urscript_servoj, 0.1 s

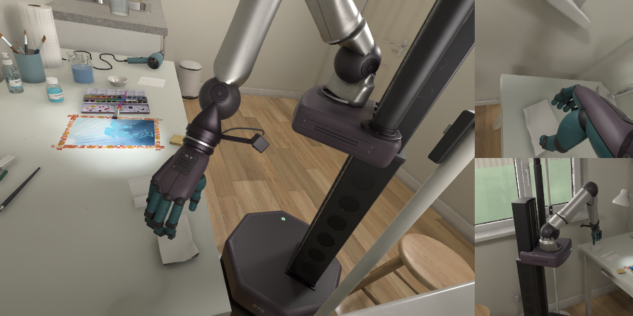R joints -45 52 29 101 35 -2 -73, 210 520 75, 1 1 -100, -8 100 1, 62, tips 15 8 124, 21 85 125, 4 85 125, -13 86 122, -27 88 110. Torso joints 674. Camera 23 784 457, 30 -77 -57, -86 -48 19
servoj([-0.7848, 0.9143, 0.5011, 1.7645, 0.6158, -0.0298, -1.2751])
rq_move(91)
set_thumb([0.015, 0.008, 0.124])
set_index([0.021, 0.085, 0.125])
set_middle([0.004, 0.085, 0.125])
set_ring([-0.013, 0.086, 0.122])
set_little([-0.027, 0.088, 0.110])
set_torso([0.674])

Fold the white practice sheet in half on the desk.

servoj([-0.6902, 0.9828, 0.5612, 1.6774, 0.4083, 0.2579, -1.4717])
set_ring([-0.013, 0.087, 0.122])
